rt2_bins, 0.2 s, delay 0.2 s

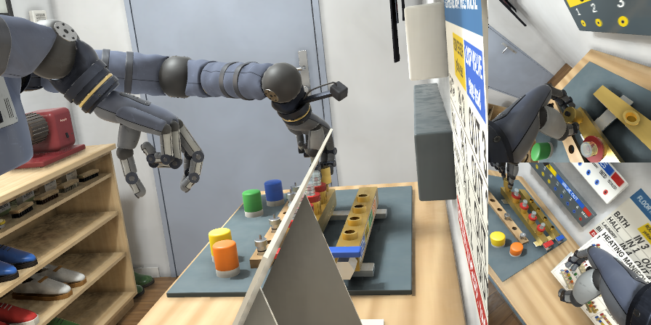R 459 -217 214, 1 0 -100, 98 20 1, 46, tips 15 16 124, 24 77 125, 6 77 125, -10 40 66, -21 39 59. L 662 220 102, 1 0 -100, -36 -93 0, 28, tips 14 -25 125, 24 -67 125, 6 -68 125, -10 -41 66, -21 -39 59. Base. Camera 688 -990 399, -15 97 -21, 98 12 -14

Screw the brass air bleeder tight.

0 128 128 128 128 128 128 135 128 128 128 128 128 128 128 128 128 128 128 128 128 128 128 128 128 128 128 128 98 221 128 123 127 127 131 127 128 131 127 128 128 127 128 127 127 128 128 128
